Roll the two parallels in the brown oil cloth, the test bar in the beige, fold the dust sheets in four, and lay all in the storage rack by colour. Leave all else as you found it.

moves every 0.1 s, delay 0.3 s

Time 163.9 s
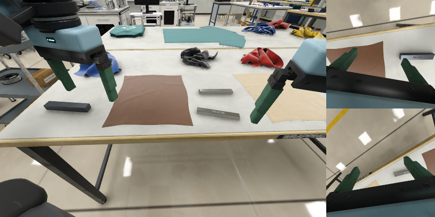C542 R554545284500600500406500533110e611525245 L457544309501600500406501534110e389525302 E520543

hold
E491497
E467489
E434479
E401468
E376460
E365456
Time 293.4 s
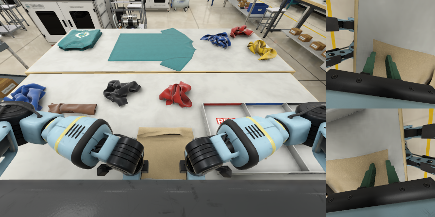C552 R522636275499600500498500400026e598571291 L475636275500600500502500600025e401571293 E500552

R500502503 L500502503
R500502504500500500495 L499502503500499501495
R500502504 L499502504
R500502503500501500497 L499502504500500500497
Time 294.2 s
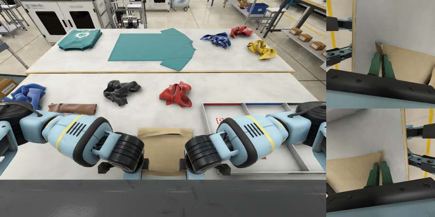C552 R522636276499600500498500400008e598571291 L475636277500600499502501600008e400571293 E500552

R500502504 L499502503
L499502503
hold
hold
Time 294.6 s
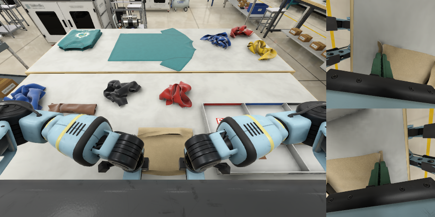C552 R522636277499600499498499400002e598570291 L475636277500600500502500600002e400571293 E500552

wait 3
R501501501 L500501502
R501498502 L500499502500499500500
R501494504501499499500 L499494503
R501490506 L499489503500499500500
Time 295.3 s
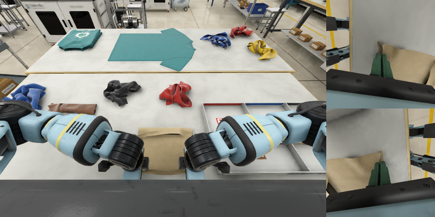C552 R522636277499600499498499400002e598570291 L475636278500600500502500600002e400570293 E500552

R500485508 L500485506
R500481512 L502482511
R501477519 L502477519
R501475524 L501475524
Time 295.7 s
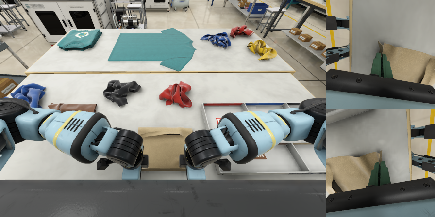C552 R523631279500600500499500400002e598567292 L475631280500600500500500600002e400568293 E500552

R500477526 L499477526
R499481525 L499482526
R500484526 L499485527
R500486528 L500486529
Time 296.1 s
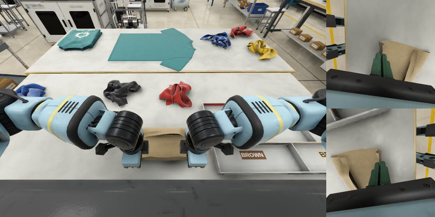C552 R523621289500600500499500400002e599560293 L475621289500600500500500600002e399561295 E500552

R501488530e500487502 L501488530
R502490530 L501491531
R502491531 L500493531
R501494531 L500495531e505492504
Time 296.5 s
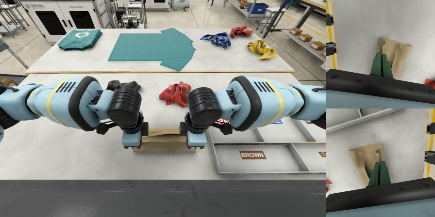C552 R523615301500600500499500400002e599555294 L475615302500600500500500600002e399556296 E500552

R501498531 L500497532500499500500
R501502531 L500500531
R501505532 L499504531
R500508532 L499508531
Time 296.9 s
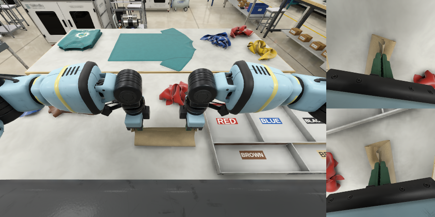C552 R523612314500600500499500400002e598553295 L476613315500600499500501600002e401553297 E500552

R500511531 L499511530
R500513529e488502504 L500513529
R500516527 L501515527
R500518525 L501517524
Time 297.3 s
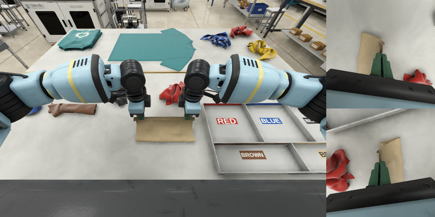C552 R524615328500600500499500400002e593554297 L476615329500600499499501600002e405555299 E500552

R500522522 L500522521
R500522520 L500523519
R500520514 L500520514
R499515509 L501515508
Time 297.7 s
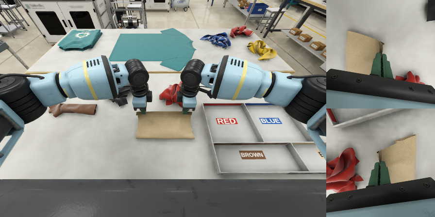C552 R524623339500600500499500400002e588558299 L476623340500600499499501600002e411559300 E500552

R500507505 L500507504
L500502501
R500500500
hold
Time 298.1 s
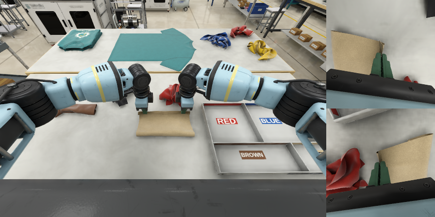C552 R524630344500600500499500400002e584561299 L476630344500600499499501600002e414562300 E500552

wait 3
R500500501 L500501501
R500502502 L500502503
R500504503 L500503504
R500505504 L501504504
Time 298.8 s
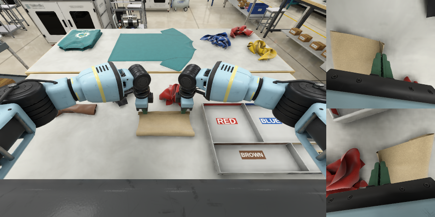C552 R524630344500600500499500400002e584561299 L476630344500600499499501600002e414562300 E500552

R500505503 L501504503
R500505503 L500504503
R500504503 L499504504
R500504502 L500503504
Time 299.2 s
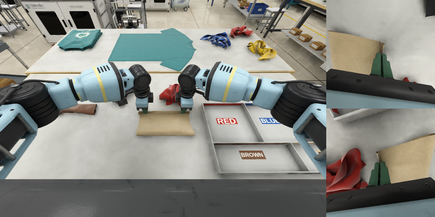C552 R524632345500600500499500400002e583562299 L476631345500600499499501600002e416563300 E500552

R499503501 L501502503
hold
L500501500
R500500500
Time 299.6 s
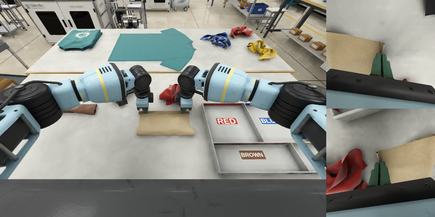C552 R524633346500600500499500400002e582563299 L476633347500600499499501600002e417563301 E500552

hold
hold
R500500500500499500514 L500499500500500500514
hold
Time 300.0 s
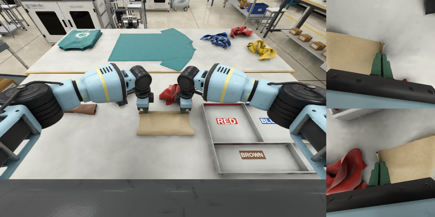C552 R523634347500600500499500400002e582563299 L476633347500600499499501600002e417564301 E500552

R500500500500500500500
hold
hold
hold
hold
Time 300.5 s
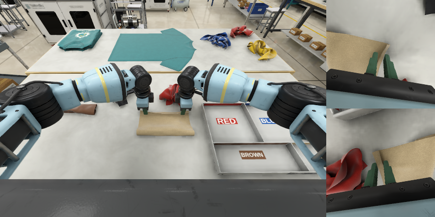C552 R523634347500600500499500400016e582563299 L476633347500600499499501600016e417564301 E500552

R500496501 L500497501
R500492501 L500492502e500492502
R500486502 L500486502
R499483501500500500506 L499483500500500500503
R496482497 L496482497
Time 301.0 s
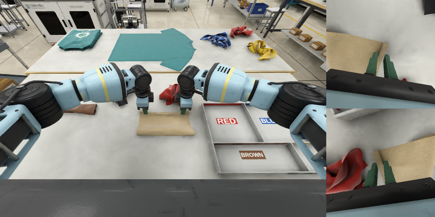C552 R523632347500600500499500400016e582562299 L476631348500600499499501600016e417562301 E500552

R491484490500500500510e501489502 L491482492500500500505
R482485478 L481483484
R474486468500500500508 L473484477
R471492464 L470489475
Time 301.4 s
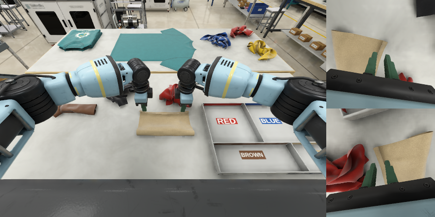C552 R521625345500600501499501400032e583558300 L474624346500600500499500600024e413558301 E500552

R473500465500500500507 L471492476
R476508466 L474496476
R478512468499500500503e488507502 L476497477499500500505e472495485
R482513475 L481499482
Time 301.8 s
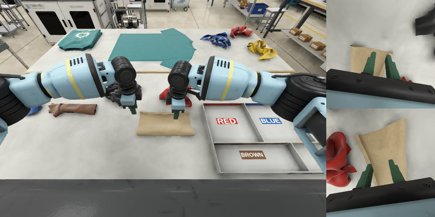C552 R510621331500600501499501400047e581558301 L462618336500600500499500600024e397556295 E500552

R487510485 L486499488500500500497
R494506493500500500500 L493500494
hold
R500501500
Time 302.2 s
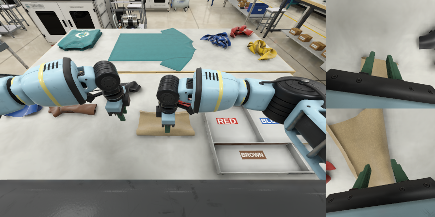C552 R502626320500600500499500400050e576561301 L454617328500600500499500600029e388554289 E500552

hold
hold
hold
R499504499
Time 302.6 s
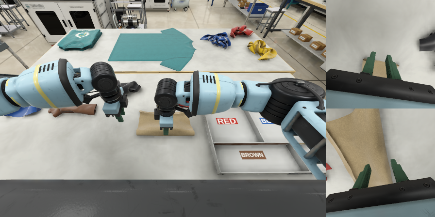C552 R501626319500600501499501400050e575561301 L453617328500600500499500600026e387554289 E500552

R499509499
R498513499
R498515500
R499514501
R500511501
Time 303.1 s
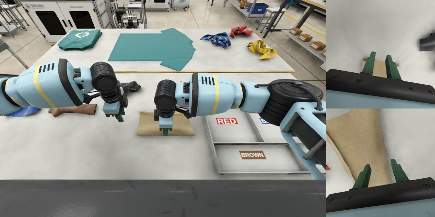C552 R501629319500600500499500400050e575563301 L453617328500600500499500600026e387554289 E500552

R500507500
R500504500
R500502500
hold
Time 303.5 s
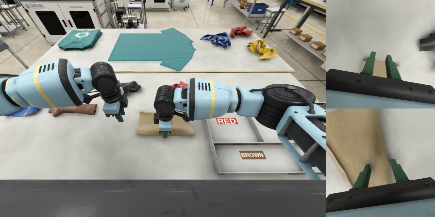C552 R501634319500600500499500400050e574566300 L453617328500600500499500600026e387554289 E500552

hold
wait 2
R500500500500500500497
hold
R500500500500500500490
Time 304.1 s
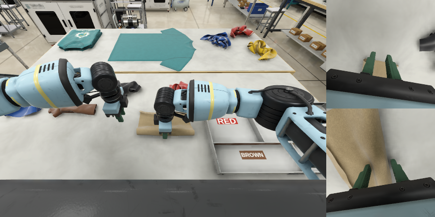C552 R501635319500600501499501400050e574566300 L453617328500600500499500600026e387554289 E500552

hold
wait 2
R500500500500500500492
hold
hold
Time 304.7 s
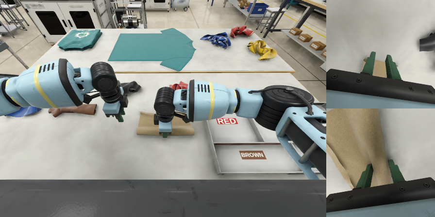C552 R501635319500600501499501400040e574566300 L453617328500600500499500600026e387554289 E500552

hold
R500500500500500500490
R500500500500500500490
hold
hold
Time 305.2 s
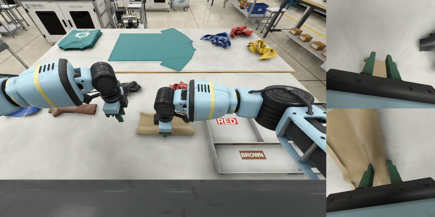C552 R501635319500600501499501400029e574566300 L453617328500600500499500600026e387554289 E500552

R500500500500500500492
hold
hold
hold
hold
hold
R500500500500500500490
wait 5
R499497500
R499494500
R499487499
R499481498
R500476496
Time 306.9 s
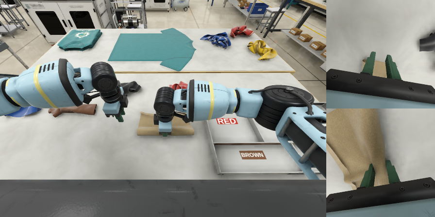C552 R501634319500600500499500400028e574565300 L453617328500600500499500600026e387554289 E500552

R500473494e503484503
R500470492e503483503
R500469490e503484502
R500469488e503485502
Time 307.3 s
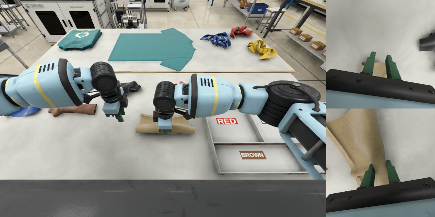C552 R500625317500600500499500400028e575561301 L453617328500600500499500600026e387554289 E500552

R500469487e502485502
R499472485e502486502
R498475485e500487501
R500481486e501490501
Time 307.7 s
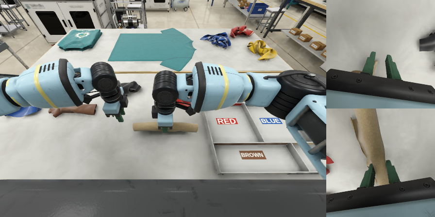C552 R500613312500600500499500400028e576554302 L453617328500600500499500600026e387554289 E500552

R501486489e502493500
R501493494e501497500
R500496499e500498500
hold
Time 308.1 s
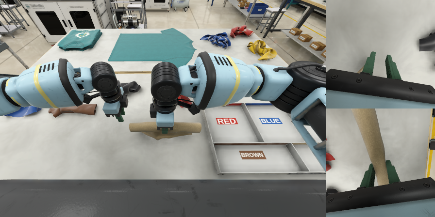C552 R500605307500600500499500400028e577550302 L453617327500600500499500600026e387554289 E500552

hold
hold
hold
hold
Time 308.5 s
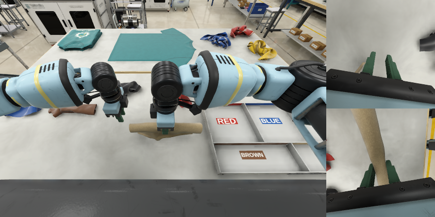C552 R500604306500600500499500400028e577550302 L453617328500600500499500600026e387554289 E500552

hold
hold
hold
hold
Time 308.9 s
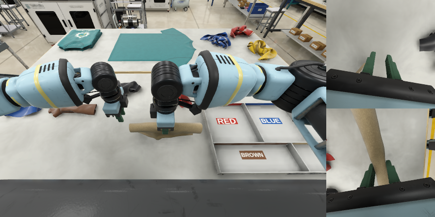C552 R500604306500600500499500400028e577550302 L453617328500600500499500600026e387554289 E500552

hold
hold
hold
hold
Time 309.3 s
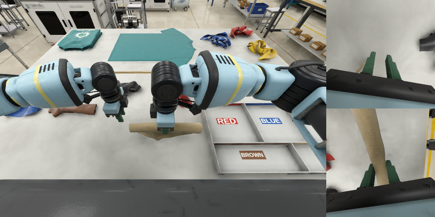C552 R500604306500600500499500400028e577550302 L453617328500600500499500600026e387554289 E500552

hold
hold
hold
R500502501
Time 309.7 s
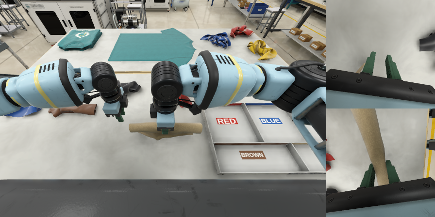C552 R500604306500600500499500400028e577550302 L453617328500600500499500600026e387554289 E500552

R500507503
R500514506
R500518510
R500519515
R500518518
R499517520
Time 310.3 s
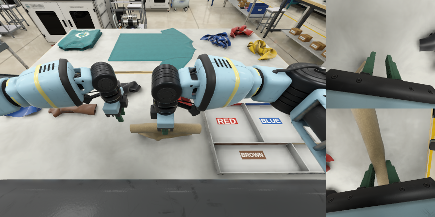C552 R500609308500600500499500400028e577554302 L453617328500600500499500600026e387554289 E500552

R498517520
R499515521
R500513522
R500512522e494502501
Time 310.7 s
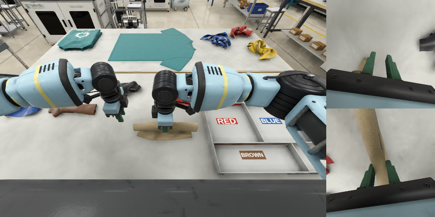C552 R500618316500600500499500400028e575558302 L453617328500600500499500600026e387554289 E500552

R500512521e493502501
R500510519e493504500
R500509518e493504500
R500510518e492504500
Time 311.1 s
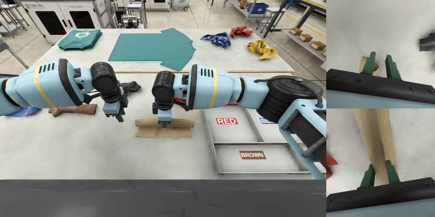C552 R500624326500600500499500400028e572560302 L453617327500600500499500600026e387554289 E500552

R501510517e492504500
R500508516e492503500
R500507515e492503500
R500504511e494502500
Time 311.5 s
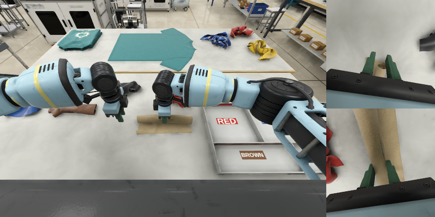C552 R500630334500600500499500400028e568562302 L453617327500600500499500600026e387554289 E500552

R500501508e496500500
hold
R501499501
hold
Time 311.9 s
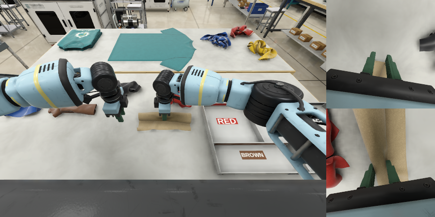C552 R500633340500600500499500400028e565563302 L453617327500600500499500600026e387554289 E500552

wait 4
R500499500
R500500501
R500501501
R500501502
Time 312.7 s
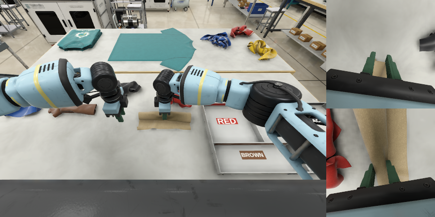C552 R500633340500600500499500400028e565563302 L453617328500600500499500600026e387554289 E500552

R500502502
R500502502
R499502501
R499502501
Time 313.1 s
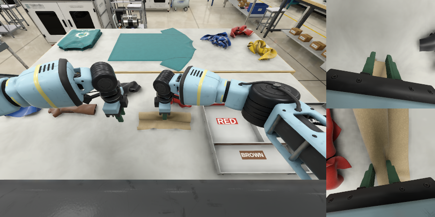C552 R501634341500600500499500400028e565564302 L453617328500600500499500600026e387554289 E500552

R500498500
hold
R500499500
hold
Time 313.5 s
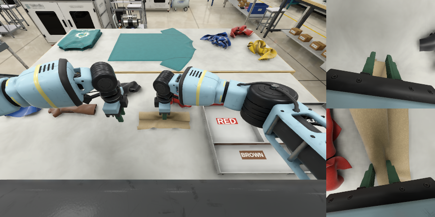C552 R500635341500600500499500400028e564564302 L453617328500600500499500600026e387554289 E500552

hold
hold
R500500500500500500514
R499500500500500500508
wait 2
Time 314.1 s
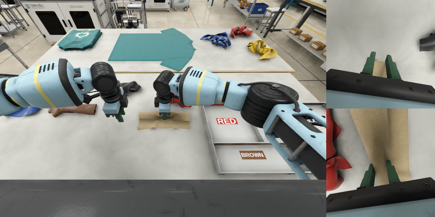C552 R501635341500600500499500400030e565564301 L453617328500600500499500600026e387554289 E500552

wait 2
R501498500
R502495500
R501492500
R501493500
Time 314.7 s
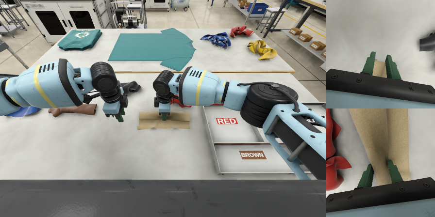C552 R500635341500600500499500400036e564564302 L453617328500600500499500600026e387554289 E500552

R501496500
hold
hold
R500500500500500500464
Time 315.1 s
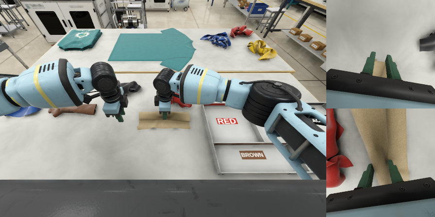C552 R501632341500600501499501400036e565563302 L453617328500600500499500600026e387554289 E500552

hold
hold
hold
hold
hold
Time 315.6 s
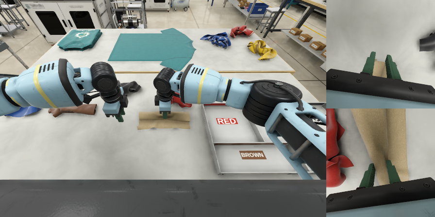C552 R501632341500600500499500400028e565563302 L453617328500600500499500600026e387554289 E500552

R500500499502500500500
R500499499504500500500
R500499499507500500500
R500499499510500500500
R500499498512500500500
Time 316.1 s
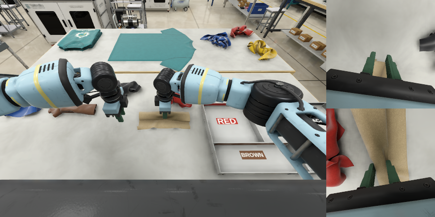C552 R501632341500600503499503400028e566563302 L453617328500600500499500600026e387554289 E500552

R500499498511500500500
R500499499511500500500
R500499499511500500500
R500499499511500500500
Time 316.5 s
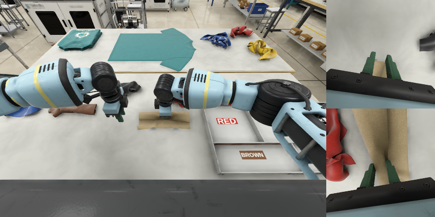C552 R501632341500598520499520402028e571562302 L453617328500600500499500600026e387554289 E500552

R500499499511500500500
R500499499511500500500
R499499498512500500500e502498500
R499499498512500500500
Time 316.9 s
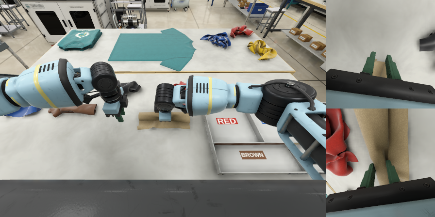C552 R501631340500593536499536407028e573562301 L453617328500600500499500600026e387554289 E500552

R499498498511500500500
R500499498511500500500
R501500499511500500500
R501500498511500500500
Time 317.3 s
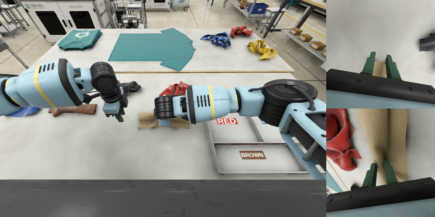C552 R500631339500586552499552414008e574562301 L453617328500600500499500600026e387554289 E500552

R501500498511500500500
R500500498511500500500
R500500498511500500500
R500500498511500500500
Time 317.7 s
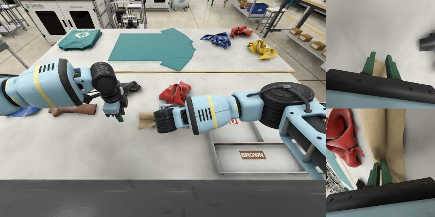C552 R501631339500576565499565424007e574565300 L453617328500600500499500600026e387554289 E500552

R500500498511500500500
R500501497512500500500e494505499
R500501497511500500500
R500501498508500500500
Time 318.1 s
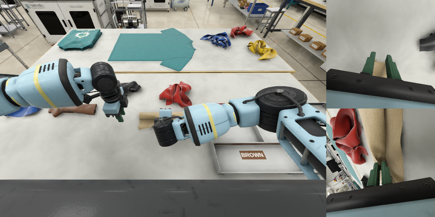C552 R501631338500564577499577436007e572568300 L453617328500600500499500600026e387554289 E500552

R501501499505500500500
R501500500503500500500
R500500500
hold
